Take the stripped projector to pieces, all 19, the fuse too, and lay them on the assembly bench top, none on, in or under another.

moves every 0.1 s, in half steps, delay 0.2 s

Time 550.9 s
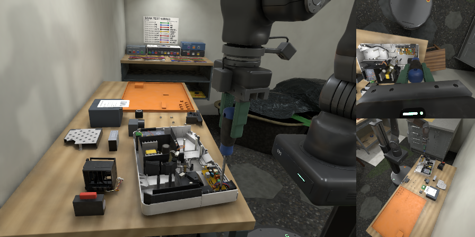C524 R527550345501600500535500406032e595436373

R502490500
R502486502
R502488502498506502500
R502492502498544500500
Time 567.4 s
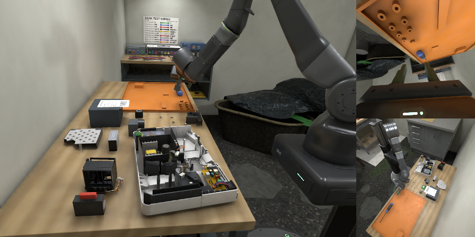C524 R508571505505564576403486518048e553464430

R511486413481526514500
R511488413481526514497
R513488415481526512500
R511488415481526512496
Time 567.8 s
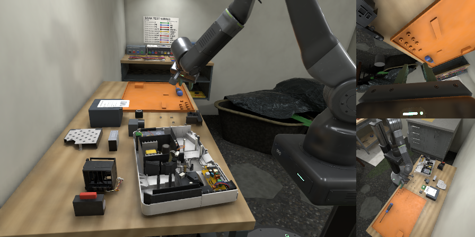C524 R510567487511575565409480538037e555457418

R509488415481526514500
R507490415481526514496
R507496413479526512500
R505500411479526512497
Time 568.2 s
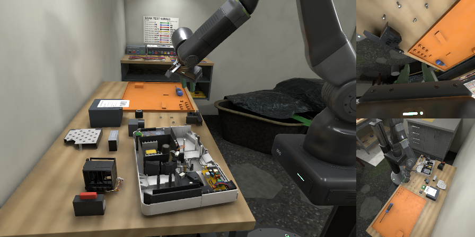C524 R512565468514584552420479557029e560451408

R507502411481524512500
R509502409481524514496
R509500409481526514500
R505500409481526514497
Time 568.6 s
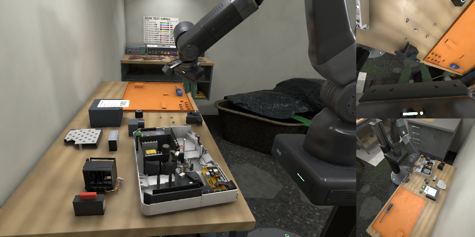C524 R514565449514592536434481573022e564448401

R501502412479526512500
R501500414479526512496
R503500413481524514500
R505500413481524514500
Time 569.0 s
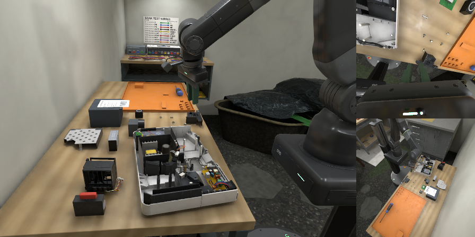C524 R515566430511597520451487586015e569444395

R505500411479526514500
R505498409481524512500
R507498407487516509500
R507502403492510505500
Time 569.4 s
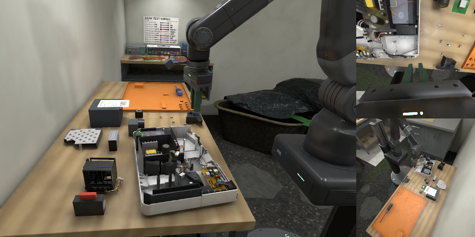C524 R516566411503600505469496595015e575441390

R508506399
R508510397
R508520401498500500500
R507532409
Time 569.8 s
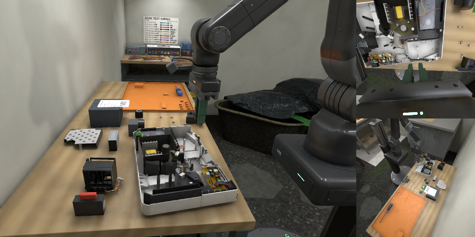C524 R517567389500600501475499597015e579440384

R506540419
R503542432
R502544454
R500542476
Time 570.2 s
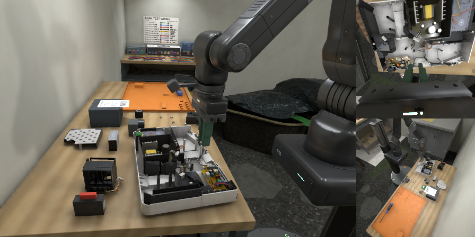C524 R519574370500600501475500597015e576442375

R499536492
R502526500
R502514504
hold
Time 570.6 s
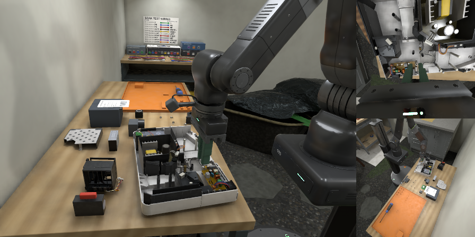C524 R519583365501600500475500597015e570446369

hold
R502498500
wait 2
R502500502
R502500504
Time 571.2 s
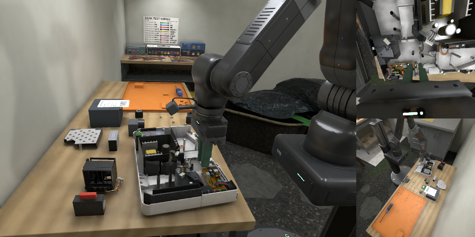C524 R519584366500600500475500597015e568447369

hold
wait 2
R500502500
R500506500
R500508500
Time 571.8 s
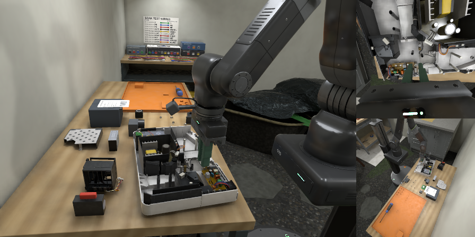C524 R519584366500600500475500597015e568447369

R500508500
R500510500
R500512500
R502510502
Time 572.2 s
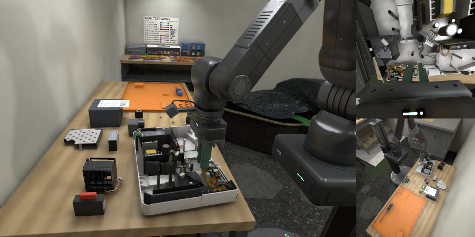C524 R518586366500600500475500597015e566448368

R502506502
hold
hold
hold
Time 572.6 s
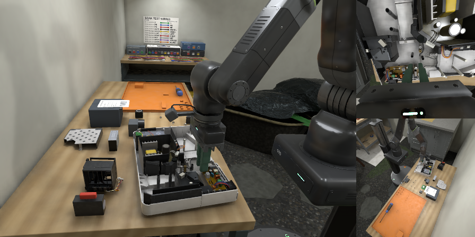C524 R518588366500600500475500597015e565449367

R502500502
R504502504500500500497
R504502502500500500508
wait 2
R502498502500500500497
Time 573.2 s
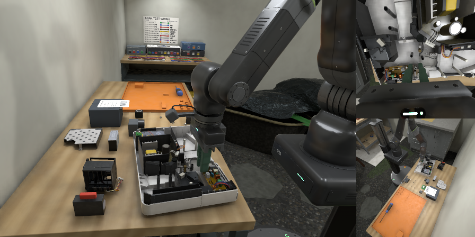C524 R519588366500600500475500597015e564449367

hold
hold
hold
R502498500500500502497
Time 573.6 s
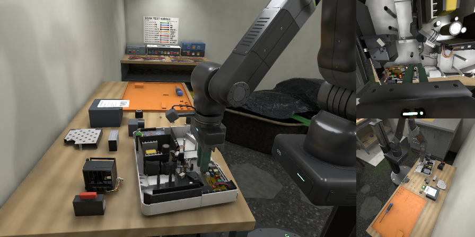C524 R519588366501600500475500597009e564449367

hold
hold
hold
R502496502
